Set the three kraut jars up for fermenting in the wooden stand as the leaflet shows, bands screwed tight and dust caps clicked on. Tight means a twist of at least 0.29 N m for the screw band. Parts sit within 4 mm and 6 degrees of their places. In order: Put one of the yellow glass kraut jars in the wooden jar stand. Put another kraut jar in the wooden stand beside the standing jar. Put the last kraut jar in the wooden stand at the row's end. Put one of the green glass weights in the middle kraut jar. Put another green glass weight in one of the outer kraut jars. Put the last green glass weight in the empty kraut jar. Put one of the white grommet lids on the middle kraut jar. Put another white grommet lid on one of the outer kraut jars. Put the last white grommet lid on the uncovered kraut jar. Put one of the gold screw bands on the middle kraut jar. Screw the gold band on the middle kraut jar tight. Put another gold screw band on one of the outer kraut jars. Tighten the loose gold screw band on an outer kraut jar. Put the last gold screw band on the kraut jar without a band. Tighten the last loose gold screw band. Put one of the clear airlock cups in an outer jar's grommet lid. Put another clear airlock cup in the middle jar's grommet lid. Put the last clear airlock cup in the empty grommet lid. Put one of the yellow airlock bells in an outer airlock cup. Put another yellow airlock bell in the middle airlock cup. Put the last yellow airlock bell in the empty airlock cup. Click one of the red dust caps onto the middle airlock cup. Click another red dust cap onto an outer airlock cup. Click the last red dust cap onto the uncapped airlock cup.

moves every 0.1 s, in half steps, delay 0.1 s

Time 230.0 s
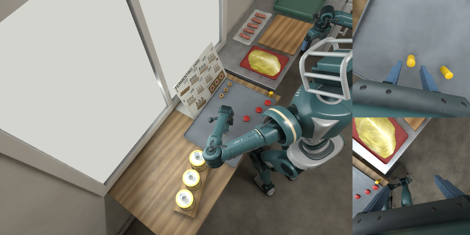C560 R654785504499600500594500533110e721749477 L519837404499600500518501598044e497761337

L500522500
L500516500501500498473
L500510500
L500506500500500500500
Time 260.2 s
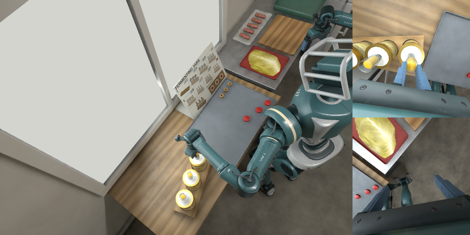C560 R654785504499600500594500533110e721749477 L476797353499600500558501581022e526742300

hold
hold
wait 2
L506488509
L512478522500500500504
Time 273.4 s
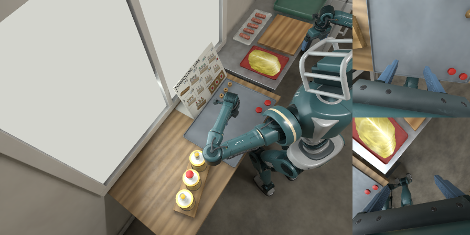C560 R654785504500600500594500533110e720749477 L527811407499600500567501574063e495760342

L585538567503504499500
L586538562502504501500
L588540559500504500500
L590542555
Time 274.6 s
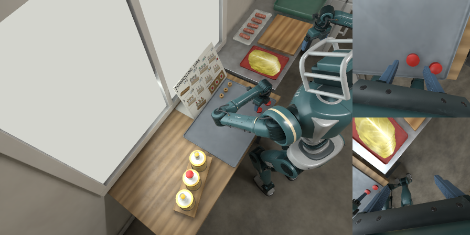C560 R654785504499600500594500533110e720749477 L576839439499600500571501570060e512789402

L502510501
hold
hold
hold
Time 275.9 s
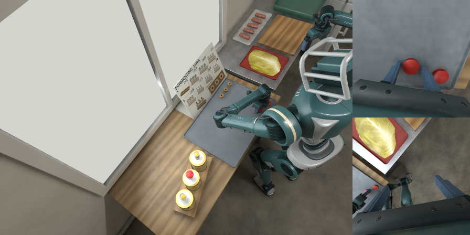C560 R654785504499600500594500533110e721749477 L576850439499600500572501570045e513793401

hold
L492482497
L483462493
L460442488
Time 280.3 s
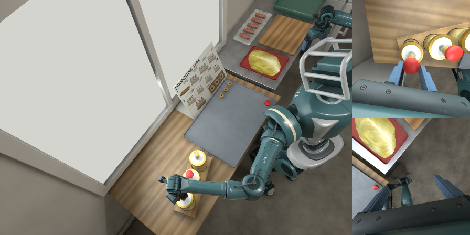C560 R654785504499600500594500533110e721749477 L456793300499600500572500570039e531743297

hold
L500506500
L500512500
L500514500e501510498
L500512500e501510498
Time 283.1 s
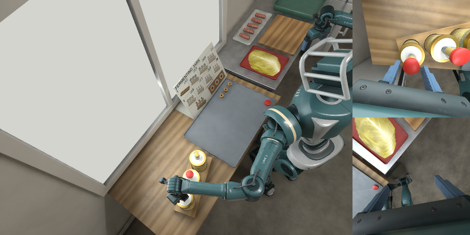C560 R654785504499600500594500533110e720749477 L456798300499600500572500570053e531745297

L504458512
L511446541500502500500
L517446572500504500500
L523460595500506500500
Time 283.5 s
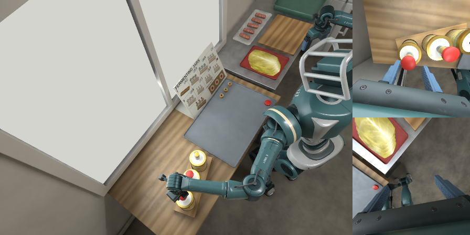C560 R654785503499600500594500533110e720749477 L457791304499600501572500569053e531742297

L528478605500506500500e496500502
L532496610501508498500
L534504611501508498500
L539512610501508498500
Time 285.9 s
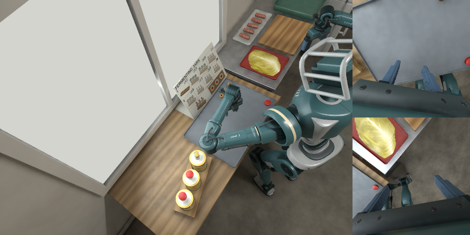C560 R654785504500600500594500533110e720749477 L530814420499600500592501540053e493766358

L593532559501508498500
L595534556500508500500
L597534553502508501500
L598534551503508499500e549532603
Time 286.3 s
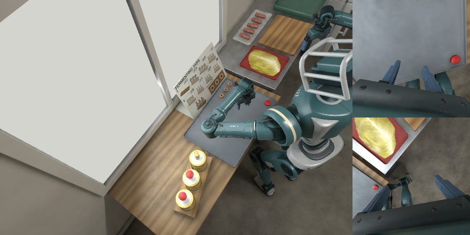C560 R654785504500600500594500533110e720749477 L549820433499600500594501535053e497776383

L599536549501508498500
L600538548500508500500
L601542543500508500500
L594544539501506498500
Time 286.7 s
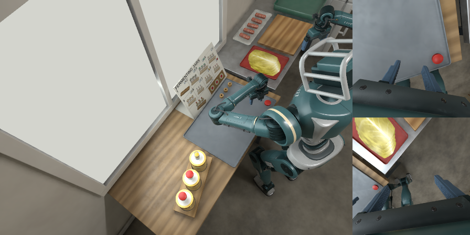C560 R654785504500600500594500533110e720749477 L570828443499600500596501529053e510783404

L586546533501506498500
L565544524
L543538514
L522528507
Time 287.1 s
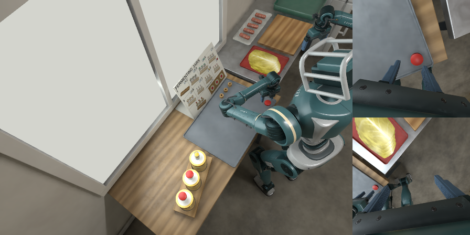C560 R654785504500600500594500533110e720749477 L588837450499600500597501525053e524789416

L509518504
L502510501
hold
hold
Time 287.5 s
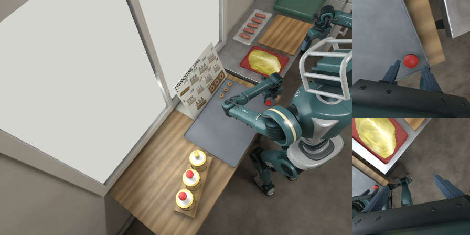C560 R654785504499600500594500533110e720749477 L591842451500600501597500525053e527792417

hold
L500512500500502500500
L501522498
L501530498
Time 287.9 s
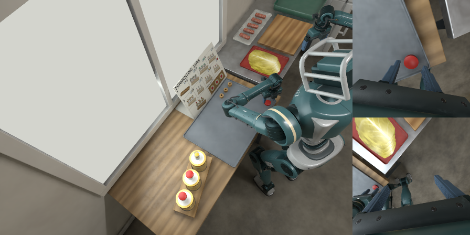C560 R654785504499600500594500533110e720749477 L591844451500600501597500525053e527792416

L500528500
L500524500
L499516502500500500477
L500510500
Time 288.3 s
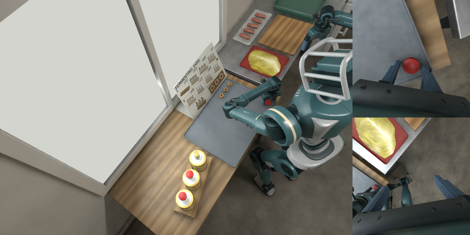C560 R654785504499600500594500533110e720749477 L591849451500600501597500525053e527794415

L500506500
hold
hold
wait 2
L488486497
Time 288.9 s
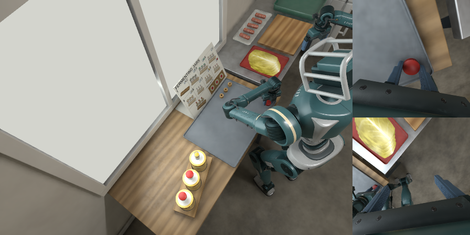C560 R654785503499600500594500533110e720749477 L591850451500600501597500525039e527795415

L473470489
L447456479
L426452467
L410450462
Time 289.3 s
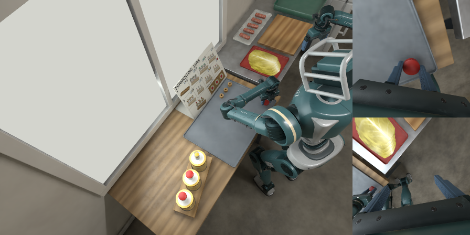C560 R654785504499600500594500533110e720749477 L586844449500600501597500525039e522792412

L405452458
L405456456
L405458451
L407458448
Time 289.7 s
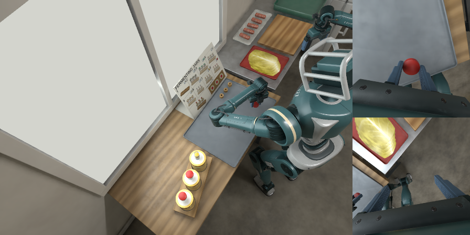C560 R654785504499600500594500533110e720749477 L566834440500600501597500525039e506784398

L408458446
L409458442
L410458440
L411458438
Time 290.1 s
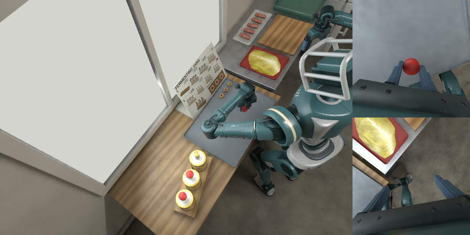C560 R654785504499600500594500533110e720749477 L546825429500600501597500525039e496775376

L413460435
L415460433
L416460432
L417460430
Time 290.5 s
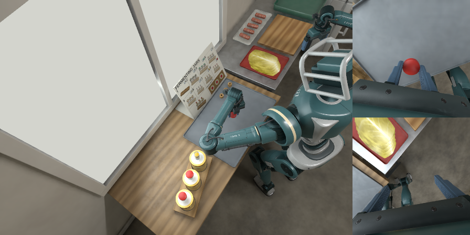C560 R654785504499600500594500533110e720749477 L528817415500600501597500524039e493764351

L421462428
L422462426
L423460425
L427462422e551470416
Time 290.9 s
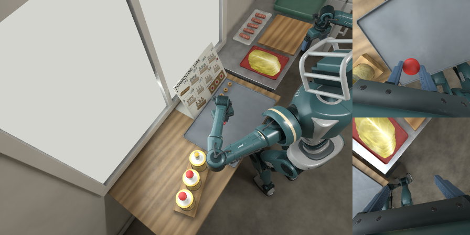C560 R654785504499600500594500533110e720749477 L511808400500600501597500525039e500754328

L429462419e554476426
L429464415
L432466411
L434466411
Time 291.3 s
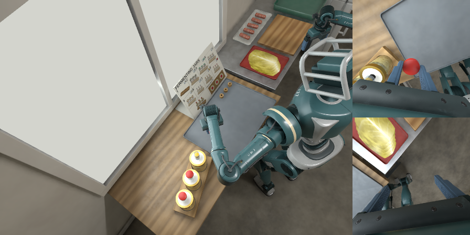C560 R654785504499600500594500533110e721749477 L496800383500600501597500525039e512748312

L436468412
L441472412e541492467
L444476417e535496473
L456486432e524500482
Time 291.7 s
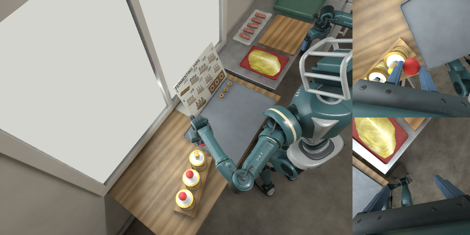C560 R654785504499600500594500533110e721749477 L482793365500600501597500525039e522744303

L468496450
L481504471
L491508484
hold
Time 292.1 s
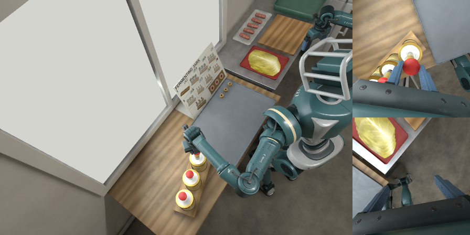C560 R654785504499600500594500533110e720749477 L475792353500600501597500525039e526744300

hold
hold
L500510500
L500518500
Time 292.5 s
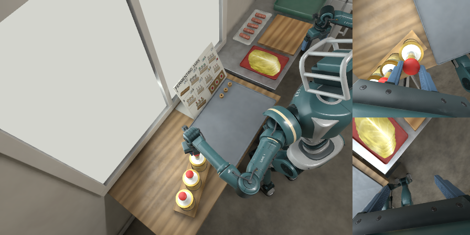C560 R654785504499600500594500533110e720749477 L474793353500600501597500525039e526744300

L500520500
L501516503
L502512501
L500510500
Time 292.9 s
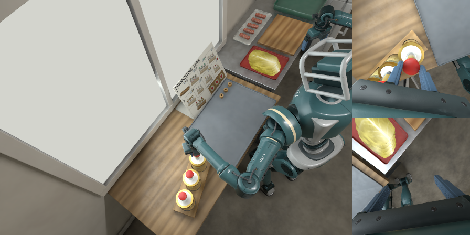C560 R654785504499600500594500533110e720749477 L475797353500600501597500525039e526744300

L500508500
L500508500
L500508500
L500508500
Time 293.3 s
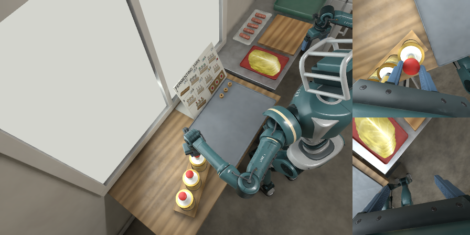C560 R654785504499600500594500533110e720749477 L475798353500600501597500525039e526744300

L500506500
L500506500
hold
L500502500
hold
hold
L500500500
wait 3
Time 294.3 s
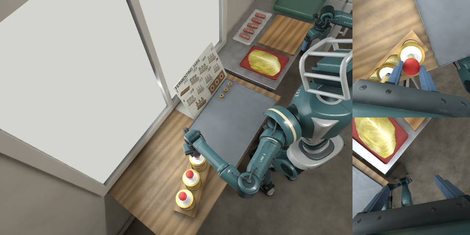C560 R654785504499600500594500533110e720749477 L474799353500600501597500525039e526744300

L500500500500500500514
hold
L500502500
hold
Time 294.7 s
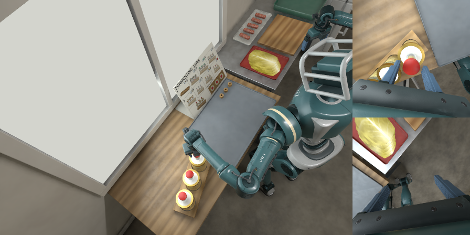C560 R654785504499600500594500533110e720749477 L475799353500600501597500525053e526744300

hold
hold
L506484502
L516468506500500500511
L539456514
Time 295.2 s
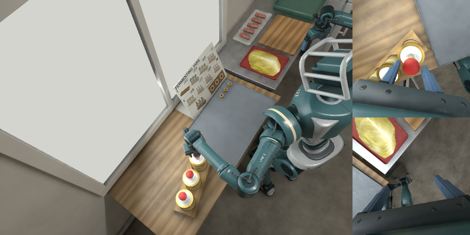C560 R654785504499600500594500533110e720749477 L475798353500600501597500525053e526744300

L560456521500498500523
L574462525
L580470527501500498516e518506488
L582476528
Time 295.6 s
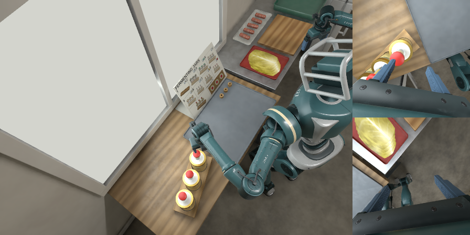C560 R654785504499600500594500533110e720749477 L486789357499600501597501525076e530742298

L582478528
L582478525
L578480523
L562486519
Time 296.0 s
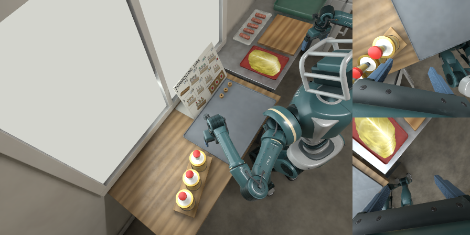C560 R654785504500600500594500533110e720749477 L503784363499600501597501525088e533743296

L545490516
L529494510e504484501
L517496507e507480500
L508498503500500500500e504488501
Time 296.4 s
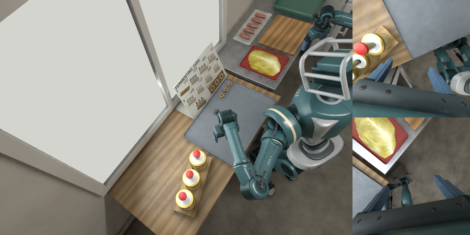C560 R654785504500600500594500533110e720749477 L514782366499600501597500525088e533741296

Le503496499
L500500500
hold
hold
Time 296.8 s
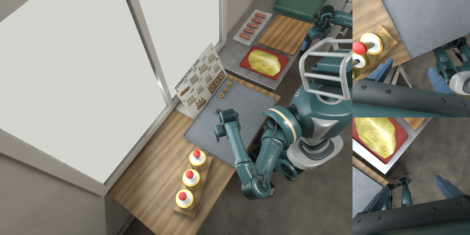C560 R654785504499600500594500533110e720750477 L515781366499600501597500525088e534739296

hold
hold
hold
hold
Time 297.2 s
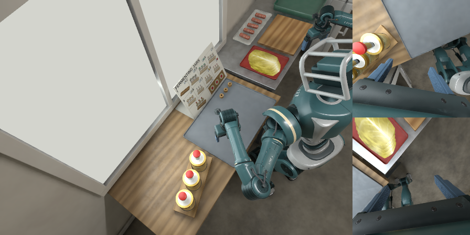C560 R654785504499600500594500533110e720749477 L515781366499600501597500525088e534739296

hold
hold
hold
hold
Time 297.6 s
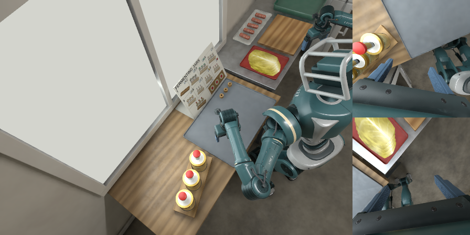C560 R654785504499600500594500533110e720749477 L515781366499600501597500525088e534739296

done
